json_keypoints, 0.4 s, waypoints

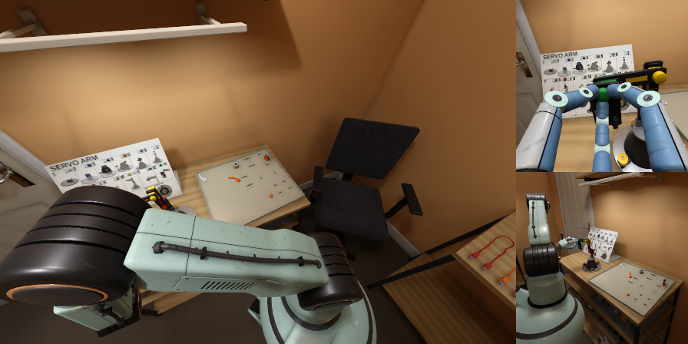R 511 246 1047, 92 -39 3, -30 -75 -59, 13, tips 0 -13 147, 13 8 146, -13 8 146. Base. Head -48 48. Camera 23 151 1553, 45 -50 -74, -74 -67 0
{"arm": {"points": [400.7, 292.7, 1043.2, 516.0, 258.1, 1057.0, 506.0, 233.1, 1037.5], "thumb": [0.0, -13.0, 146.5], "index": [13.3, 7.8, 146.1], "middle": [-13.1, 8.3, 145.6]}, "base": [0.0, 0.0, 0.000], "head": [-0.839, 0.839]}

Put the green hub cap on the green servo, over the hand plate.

{"arm": {"points": [403.5, 291.8, 1043.1, 516.9, 252.4, 1053.1, 510.8, 237.2, 1041.3], "thumb": [0.0, -6.9, 143.6], "index": [4.1, 4.6, 142.1], "middle": [-4.8, 3.9, 141.6]}}
